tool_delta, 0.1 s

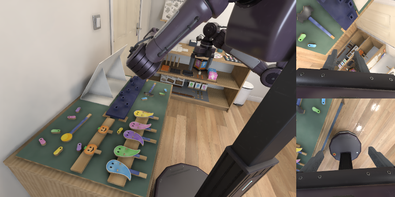R 338 319 826, 0 100 0, 94 0 33, 110. L 78 348 931, -5 77 63, -44 -58 68, 40. Base. Camera 1383, 6 57 82, 99 -11 0

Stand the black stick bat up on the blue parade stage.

R500500500500500500500 L496503508504503483500 B500500500
